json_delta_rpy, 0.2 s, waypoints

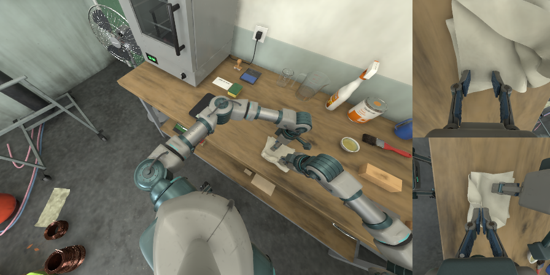R 466 -93 980, 31 26 -91, 92 17 37, 3. L 550 -36 922, 0 0 -100, -100 1 0, 42. Base. Camera 81 40 1593, 34 31 -89, 66 -75 0

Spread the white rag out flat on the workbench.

{"right": {"position": {"x": 0.1, "y": -0.8, "z": -0.4}, "rotation": {"roll": -0.3, "pitch": 0.2, "yaw": 0.1}, "grip": 0.05}, "left": {"position": {"x": 0.0, "y": 0.6, "z": -3.6}}, "base": {"forward": 0.6, "left": -0.1, "turn_left": 0.0}}
